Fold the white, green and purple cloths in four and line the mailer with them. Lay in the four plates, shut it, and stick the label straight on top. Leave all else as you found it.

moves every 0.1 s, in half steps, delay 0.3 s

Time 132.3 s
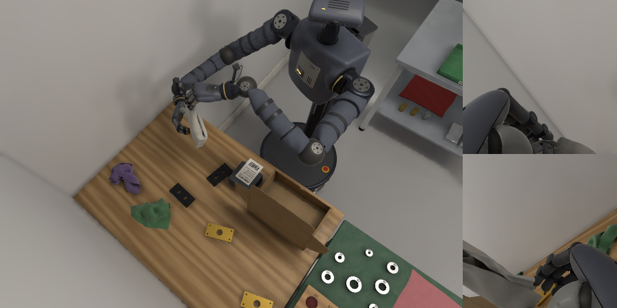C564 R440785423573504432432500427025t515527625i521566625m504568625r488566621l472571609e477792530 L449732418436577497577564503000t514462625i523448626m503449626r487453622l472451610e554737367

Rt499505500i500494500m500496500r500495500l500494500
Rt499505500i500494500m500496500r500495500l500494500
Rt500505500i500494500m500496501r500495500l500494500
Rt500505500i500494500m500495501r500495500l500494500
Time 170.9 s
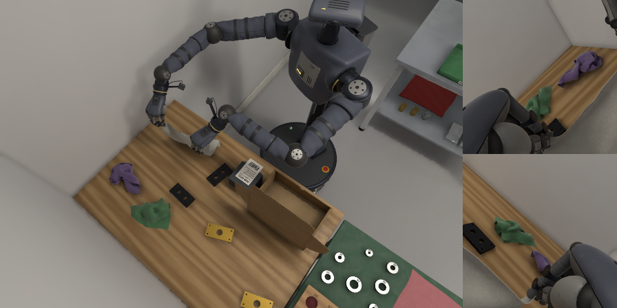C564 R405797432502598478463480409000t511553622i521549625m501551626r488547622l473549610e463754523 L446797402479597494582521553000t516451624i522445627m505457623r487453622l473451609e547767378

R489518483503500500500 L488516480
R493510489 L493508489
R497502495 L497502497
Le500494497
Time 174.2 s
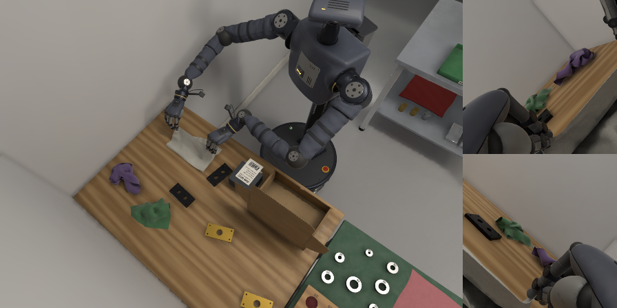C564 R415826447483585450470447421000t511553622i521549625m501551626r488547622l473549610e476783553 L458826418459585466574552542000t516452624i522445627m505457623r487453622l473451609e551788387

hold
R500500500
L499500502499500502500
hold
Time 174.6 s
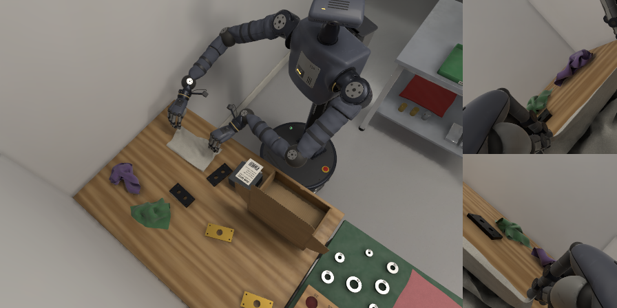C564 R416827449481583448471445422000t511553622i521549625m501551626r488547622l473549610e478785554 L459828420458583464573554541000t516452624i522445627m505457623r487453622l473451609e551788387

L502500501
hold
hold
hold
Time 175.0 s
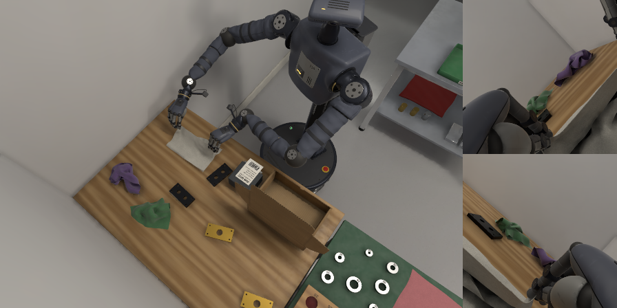C564 R416827449481583448471445422000t511553622i521549625m501551626r488547622l473549610e478785554 L459828420458583463573555541000t516452624i522445627m505457623r487453622l473451609e551789388

R501500498
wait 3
R500492497501500498500 L498490496503500500500
R498480493503498497500 L498480493505500497500
R496464492508498494500e472446500 L495464490508502494500
R496452492512500492500 L493450489511502491500
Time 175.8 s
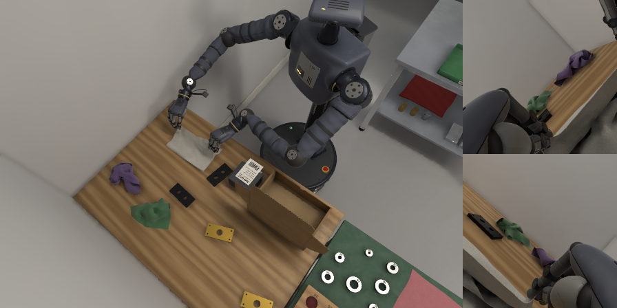C564 R416827449481583448471445422000t511553622i521549625m501551626r488547622l473549610e478784554 L459828420458583463573555541000t516452624i522445627m505457623r487453622l473451609e551788387

R492442494514502493500 L492440491511502491500
R495442493514500493500 L494440495511502491500e491466482
R495440496511500493500 L497440497509504492500e491464482
R498442496509500492500 L500440497509504492500
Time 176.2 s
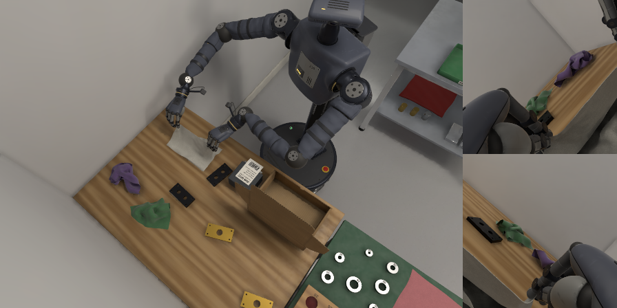C564 R415819447485587453469451419000t511553622i521549625m501551626r488547622l473549610e471771554 L458819418462587469576548543000t516452624i522445627m505457623r487453622l473451609e550784384

R500442497507500495500 L500442497
R502442501504500498500 L500444497503502497500
R503444505 L503444503501504498500
R505446507e498470512 L508442506498504499500e493468489
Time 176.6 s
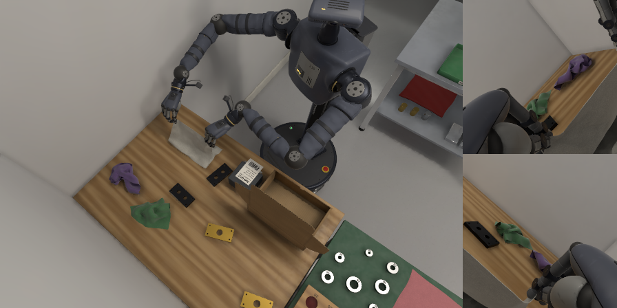C564 R415807446490591460466459415000t511553622i521549625m501551626r488547622l473549610e468761553 L457806418467591476580541544000t516452624i522445627m505457623r487453622l473451609e549777381

R509446511 L509444511498504499500
R513446516 L510446516498506499500
R514446520 L513448522496506499500
R516446524497500500500 L515448526494506500500
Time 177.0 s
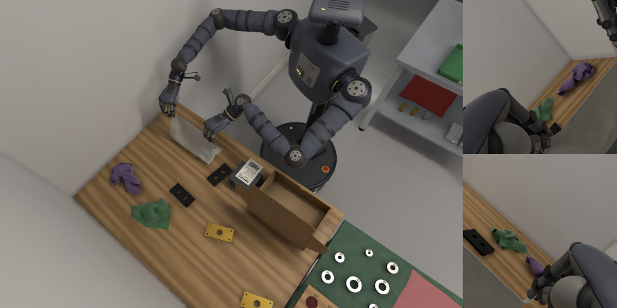C564 R415795448490592461466460415000t511553622i521549625m501551626r488547622l473549610e468754556 L458794419467592477581540542000t516451624i522445627m505457623r487453622l473451609e547771379

R519446527496498502500 L516450527496506499500
R518448528 L518450528496506499500e486470504
R520448530499500502500 L520450530494506500500e485468506
R521448531499500502500 L521452531494506500500e484472510
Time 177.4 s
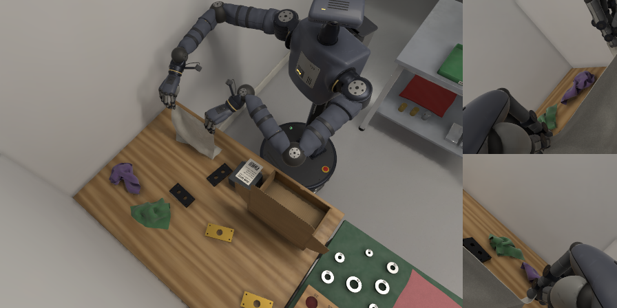C564 R419783452490591460466459415000t511553622i521549625m501551626r488547622l473549610e470750562 L461783423467591476583540538000t516451624i522445627m505457623r487453622l473451609e544766380

R524452531496500502500 L521454531496506499500e485470508
R522456529496500502500 L521454531494508500500e485472511
R522458529496500502500 L523456532493508499500e485474511
R524460531496500502500 L524460533493508499500e485470511
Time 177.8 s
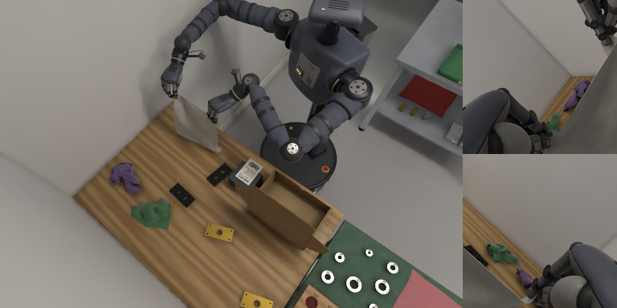C564 R423772459488590459467457416000t511553622i521549625m501551626r488547622l473549610e474747569 L465773430465590474585542532000t516451624i523445627m505457623r487453622l473451609e541759382

R524462533495500503500 L524462536490510499500e485452511
R524464536495498503500 L523464538490512499500e489430507
R525466539495498503500e514494520 L525466539490512499500e492424506
R523470538495500503500e530494536 L526470535490510499500e495432509
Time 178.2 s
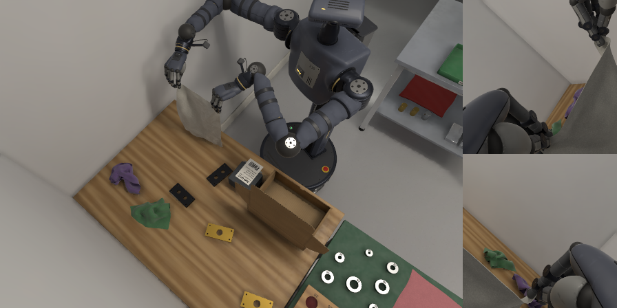C564 R428763465486589455468454418000t511553622i521549625m501551626r488547622l473549610e479745577 L470763437464589472587543525000t516451624i522445627m505457623r487453622l473451609e538752384

R518478528495500503500 L519478527492508501500e497446510
R510484516 L513486516494506500500e499464507
R503494505
hold
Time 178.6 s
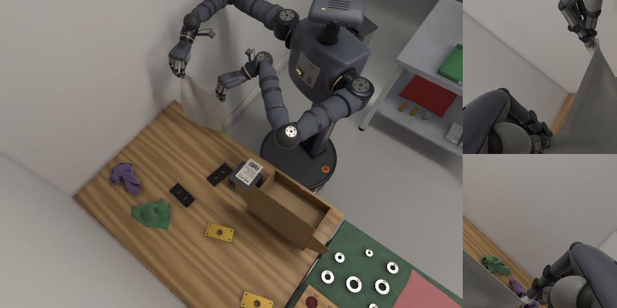C564 R433756473484586452469449419000t511553622i521549625m501551626r488547622l473549610e485744584 L475756444461586468588545514000t516451624i522445627m505457623r487453622l473451609e537737386

L498500499
hold
hold
hold
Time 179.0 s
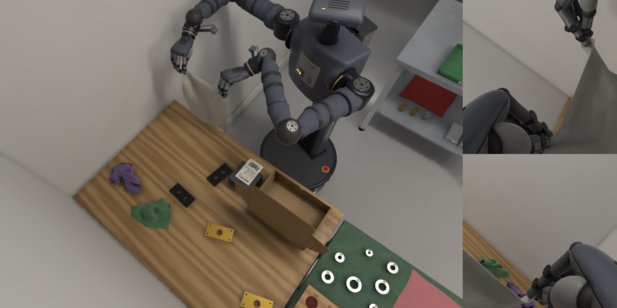C564 R434755474484586451470449420000t511553622i521549625m501551626r488547622l473549610e486743585 L476755445460586467588545512000t516451624i522445627m505457623r487453622l473451609e537736386

hold
hold
hold
hold
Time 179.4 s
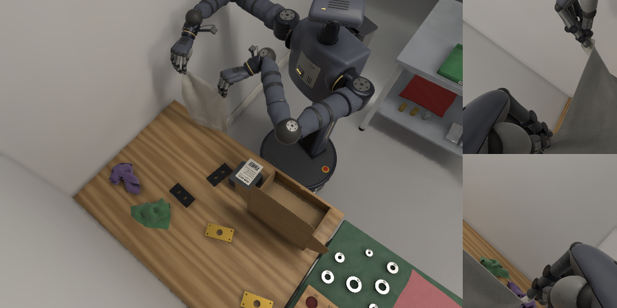C564 R434755474484586451470449420000t511553622i521549625m501551626r488547622l473549610e486743585 L476755446460586467588545512000t516451624i522445627m505457623r487453622l473451609e536735386

hold
hold
hold
hold
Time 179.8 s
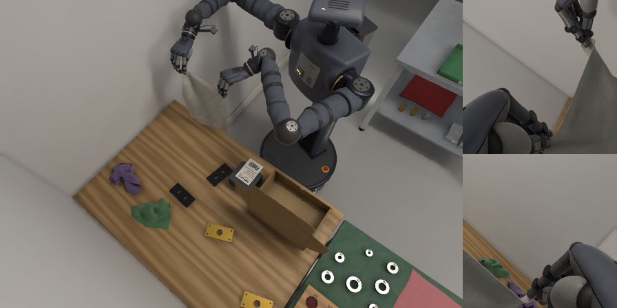C564 R434755474484586451470449420000t511553622i521549625m501551626r488547622l473549610e486743585 L476755446460586467588545512000t516451624i522445627m505457623r487453622l473451609e536735386

hold
hold
hold
hold
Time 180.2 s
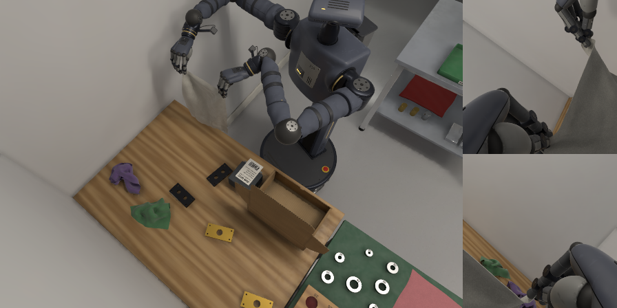C564 R434755474484586451470449420000t511553622i521549625m501551626r488547622l473549610e486743585 L476755445460586467588545512000t516451624i522445627m505457623r487453622l473451609e536736386

hold
hold
hold
hold
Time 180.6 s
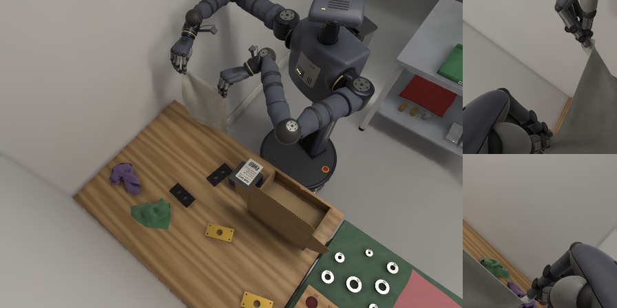C564 R434755474484586451470449420000t511553622i521549625m501551626r488547622l473549610e486743585 L476755445460586467588545512000t516451624i522445627m505457623r487453622l473451609e536736386

hold
hold
hold
hold
